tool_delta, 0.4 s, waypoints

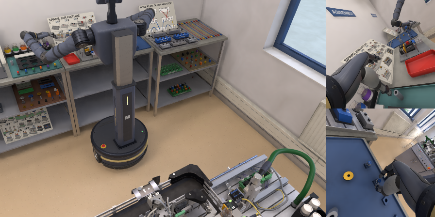R -207 1211 2270, 0 100 0, 90 0 -43, 12, tips 15 28 124, 15 67 126, 6 43 74, -10 40 66, -21 39 59. L -852 1104 2038, 33 86 38, -56 50 -66, 96, tips 15 12 123, 21 -106 124, 4 -106 125, -13 -107 122, -28 -104 102. Base. Camera 1247, 5 65 76, 100 -8 0

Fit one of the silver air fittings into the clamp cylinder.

R500500500500500500492t500505500i501492499m500500500r500500500l500500500 L500500500 B500500500
